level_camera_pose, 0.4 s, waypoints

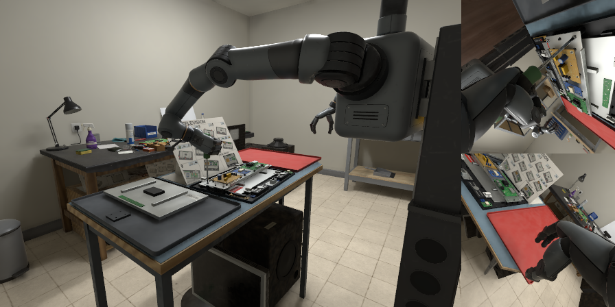R 504 186 1374, 0 100 0, -98 0 22, 63, tips 16 7 123, 27 86 125, 6 86 125, -16 86 121. L -49 199 1005, 61 22 76, -66 -38 65, 0, tips 23 -35 94, 25 -41 67, 6 -39 65, -13 -37 59. Base. Camera 370, 0 22 98, 100 1 0
R626547593500600500402500522063t500500500i500500500m500500500r500500500 L488550501561522576434462565000t500500500i500500500m500500500r500500500 B500500500

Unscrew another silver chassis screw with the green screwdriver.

R626546593500600500402500522062t500501500i500499500m500501500 L481550505522523595412462529000t500499500i500500499m500499494r500499499
